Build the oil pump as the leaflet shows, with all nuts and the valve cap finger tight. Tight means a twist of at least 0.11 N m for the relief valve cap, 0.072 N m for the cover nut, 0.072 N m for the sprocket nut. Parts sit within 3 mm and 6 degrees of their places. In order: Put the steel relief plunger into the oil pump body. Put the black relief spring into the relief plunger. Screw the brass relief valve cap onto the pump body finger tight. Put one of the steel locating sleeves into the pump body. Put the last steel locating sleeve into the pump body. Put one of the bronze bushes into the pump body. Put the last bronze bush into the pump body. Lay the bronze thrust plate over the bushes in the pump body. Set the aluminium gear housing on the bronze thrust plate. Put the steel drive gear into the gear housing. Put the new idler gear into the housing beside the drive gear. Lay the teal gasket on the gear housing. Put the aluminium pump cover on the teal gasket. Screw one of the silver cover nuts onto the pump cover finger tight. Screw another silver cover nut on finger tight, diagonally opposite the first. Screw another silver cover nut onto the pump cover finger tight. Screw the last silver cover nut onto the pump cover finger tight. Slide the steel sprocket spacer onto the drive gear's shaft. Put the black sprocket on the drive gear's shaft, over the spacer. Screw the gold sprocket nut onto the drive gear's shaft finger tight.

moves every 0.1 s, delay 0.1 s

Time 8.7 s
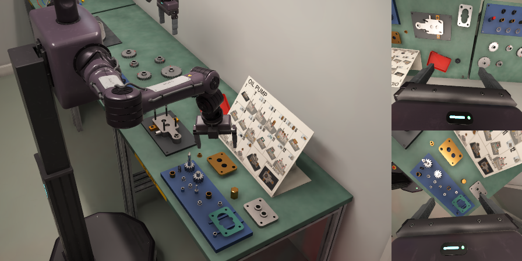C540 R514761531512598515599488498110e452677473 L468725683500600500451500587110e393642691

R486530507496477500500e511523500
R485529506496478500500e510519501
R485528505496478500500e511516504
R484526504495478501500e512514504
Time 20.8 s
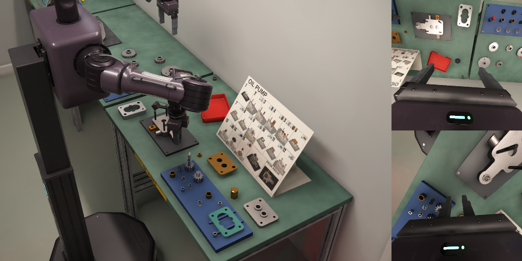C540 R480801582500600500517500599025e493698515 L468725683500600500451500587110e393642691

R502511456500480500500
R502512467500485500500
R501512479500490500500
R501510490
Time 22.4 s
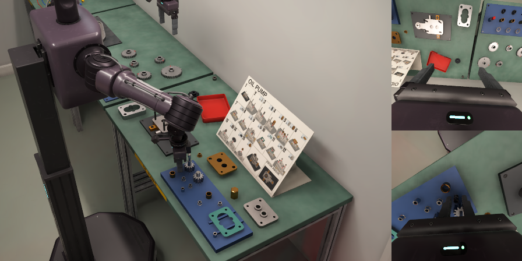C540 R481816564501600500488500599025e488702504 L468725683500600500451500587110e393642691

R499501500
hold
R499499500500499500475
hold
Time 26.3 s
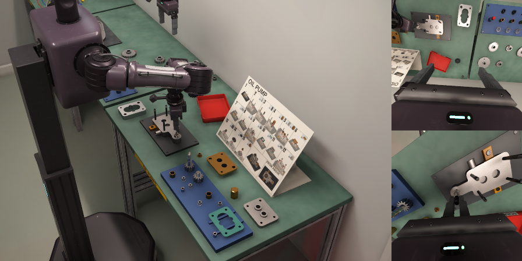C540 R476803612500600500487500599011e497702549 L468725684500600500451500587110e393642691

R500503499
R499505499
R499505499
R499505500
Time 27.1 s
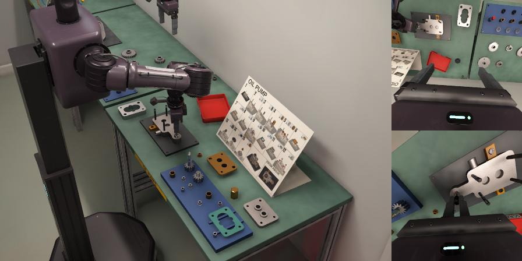C540 R477808612500600500487500599011e497705550 L468725684500600500451500587110e393642691

R499505499
R499505499
R499505499
R499505499
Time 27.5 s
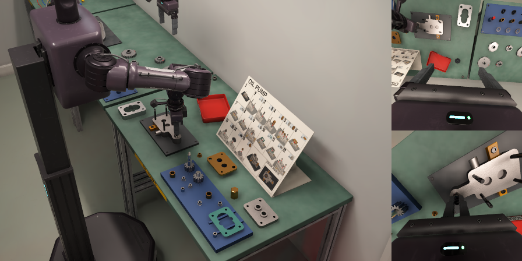C540 R477810612500600500487500599011e496706550 L468725684500600500451500587110e393642691

R499504499
hold
R499499499
hold
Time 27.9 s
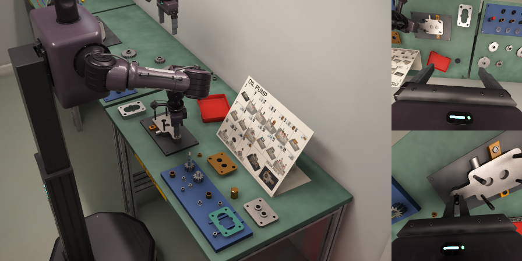C540 R477811612500600500487500599011e496707550 L468725684500600500451500587110e393642691

hold
hold
hold
hold
R499500500500500500510
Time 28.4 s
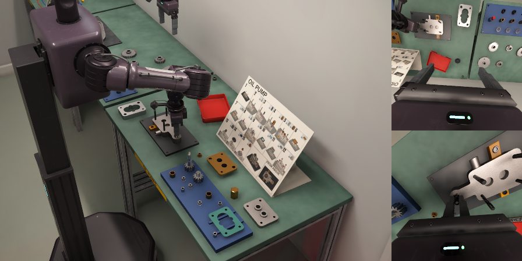C540 R477811612500600500487500599011e496707550 L468725684500600500451500587110e393642691

hold
hold
hold
hold
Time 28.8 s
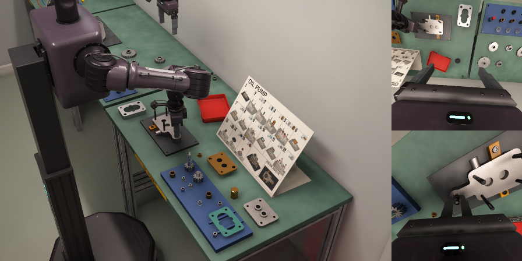C540 R477811612500600500487500599021e496707550 L468725684500600500451500587110e393642691

R499499499
R499496499
R500491498
R501484497
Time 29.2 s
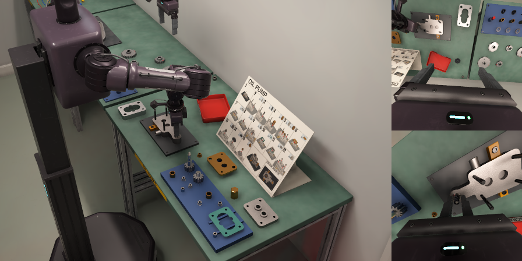C540 R477810612500600500487500599021e497706550 L468725684500600500451500587110e393642691

R503477494500498500500
R508475487499494500500
R514478479500490500500
R521485470500485500505
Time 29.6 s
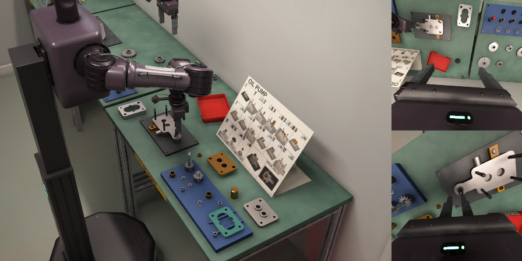C540 R480800607500600500478500598021e498699542 L468725684500600500451500587110e393642691

R527495461500481500500
R530501457500479500510
R531503455500479500500e494488461
R531504456500478500510
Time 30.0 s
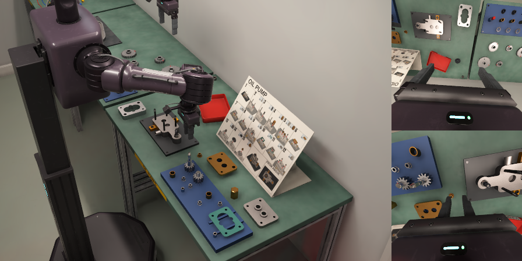C540 R494799589500600500450500587031e496694524 L468725683500600500451500587110e393642691

R531505457500478500500
R531505457500478500505
R531504457500478500500
R530505457499478499503
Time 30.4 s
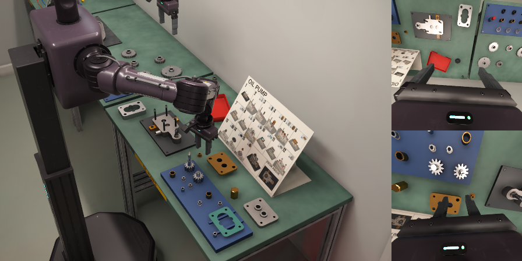C540 R506801572500600501427499568041e493692512 L468725683500600500451500587110e393642691

R531505457499478499500e489503479 Le504501500
R531505457500478500500e490503483
R531505456500478500500e491504486
R529506459500479499500e492505489
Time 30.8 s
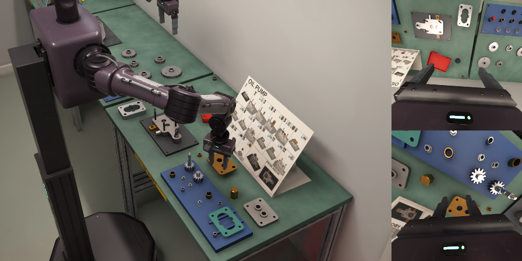C540 R522804550500600500407500536044e486693500 L468725683500600500451500587110e393642691

R526507462500481500500
R522508469500484500500
R515510478500488499500
R509510487499492499500
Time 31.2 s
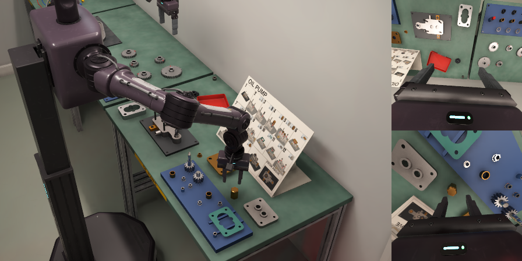C540 R532808537499600500401499514044e485694498 L468724683500600500451500587110e393642691

R503507495
R499504499
hold
hold
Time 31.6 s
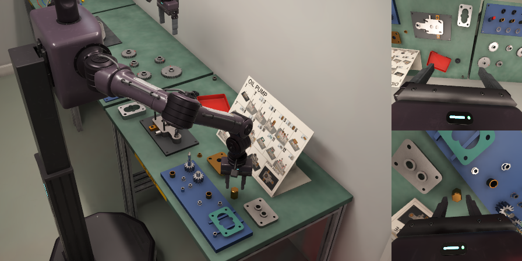C540 R533811534500600500400500510044e485695499 L468725683500600500451500587110e393642691

R499499501
hold
R499501501
R499504502501499500500
R498509502
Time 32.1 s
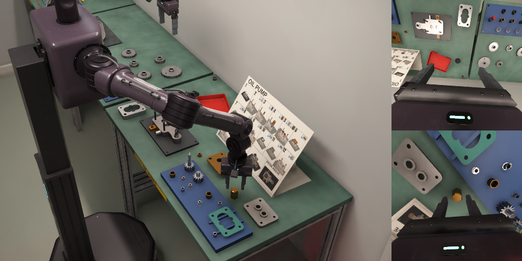C540 R534812535500600500400500509044e486696500 L468725683500600500451500587110e393642691

R498516502
R499518502
R498514501
R498508500
